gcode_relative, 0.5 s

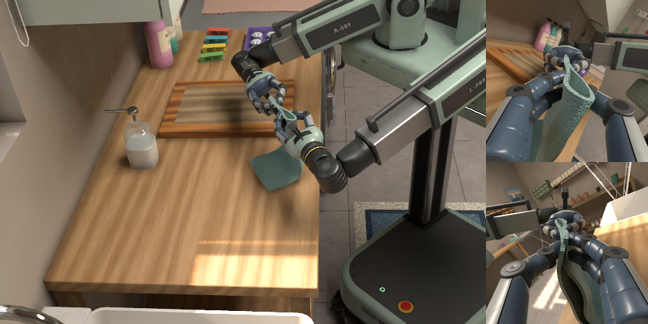R 467 -230 166, 35 94 4, 86 -30 -42, 2, tips 0 -12 146, 12 8 148, -12 7 147. L 485 -164 166, -32 -95 0, -86 29 41, 3, tips 0 12 146, 12 -8 148, -12 -8 147. Camera 1302 800 1051, -45 -64 -62, -77 63 -9

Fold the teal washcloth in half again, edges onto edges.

T1 G91 G1 X0.0 Y-0.3 Z-0.6 A-0.9 B0.3 C-0.5 S37.5
T1 M100 (thumb) 0.0 -29.9 4.0
T1 M100 (index) 0.0 30.9 3.0
T1 M100 (middle) 0.0 30.0 2.9
T2 G91 G1 X0.0 Y0.0 Z0.0 A0.0 B0.0 C0.0 S0.0
